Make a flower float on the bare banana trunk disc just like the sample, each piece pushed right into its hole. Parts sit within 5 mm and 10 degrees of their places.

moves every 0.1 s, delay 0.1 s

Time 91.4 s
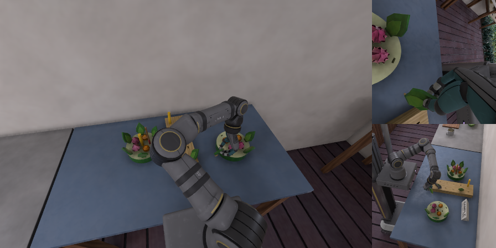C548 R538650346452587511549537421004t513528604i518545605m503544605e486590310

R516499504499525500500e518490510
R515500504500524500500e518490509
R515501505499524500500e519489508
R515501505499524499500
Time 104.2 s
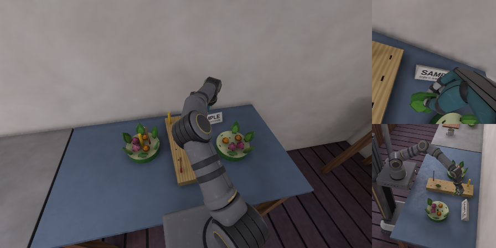C548 R521650397483592465524538589004t513530604i518546605m503547606e503582317

R518500495501475500500
R518501494501475500500
R519500494501474500500
R519500495501474500500
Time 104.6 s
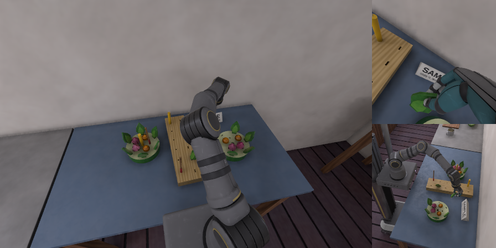C548 R528650395493593463498537593004t513530604i518546605m503547606e508580318

R518500495501474501500e516500505
R517500496501475501500
R517500496501475501500
R517500495501475501500
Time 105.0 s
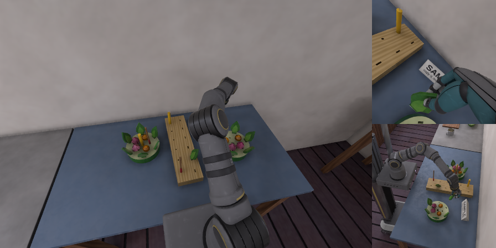C548 R534650393504593463470536588004t513530604i518546605m503547606e513580319

R518501495501475501500
R518503494501475501500
R517506494501476501500
R513510494500481500500
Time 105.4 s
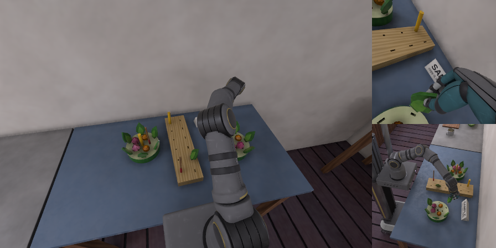C548 R540651391513593467446535577004t513530604i518546605m503547606e519580321

R509513496500488500500
R504513498500494500500
hold
hold
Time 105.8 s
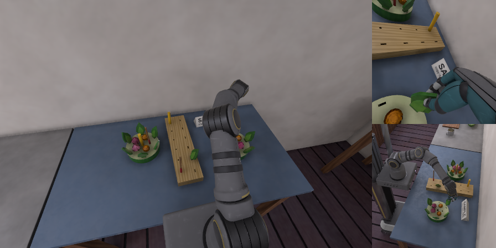C548 R543655390517594469436534568004t513530604i518546605m503547606e521581322

hold
Rm501496498
hold
R501500500500499500500
R501500501501499500500
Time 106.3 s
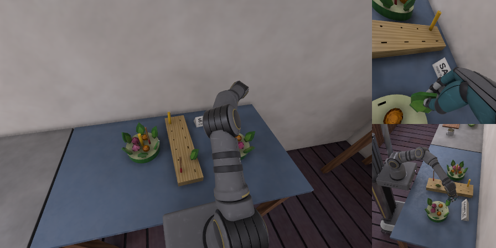C548 R543655390517594469435534568004t513530604i518546605m504546605e521581322

R502501501502498499500
R502503502503498499500
R502504501503497499500
R501503501502498499500
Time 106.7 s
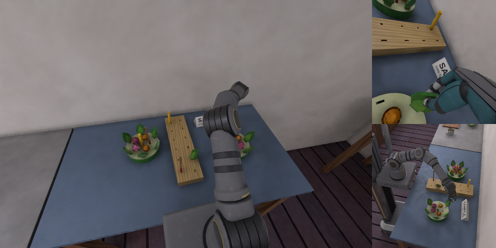C548 R544656391519594472434533567004t513530604i518546605m504546605e521581322

hold
hold
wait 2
R500500500499501500500
R500502501
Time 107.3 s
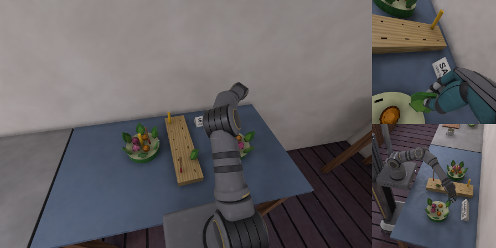C548 R544657391520594473434533567004t513530604i518546605m504546605e521581322

R501504501
R501506500
R500506500
R499506500
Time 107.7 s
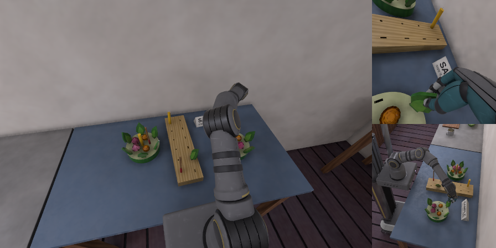C548 R544658391520594472434534567004t513530604i518546605m504546605e521582322

R499507501
R500507501
R500507501
R500506500
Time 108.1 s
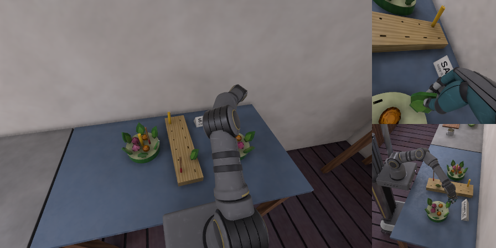C548 R544660391520594472434534567004t513530604i518546605m504546605e521583323

R501506500
R501507500
R501507500
R501506500e498504502
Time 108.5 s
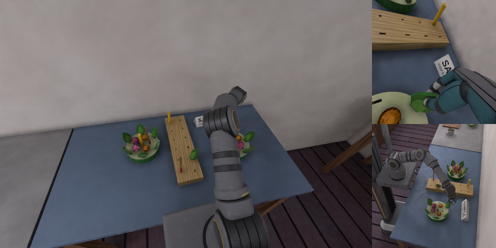C548 R544663391520594472434534567004t513530604i518546605m504546605e521584323

Re498503501
R500500500
hold
hold
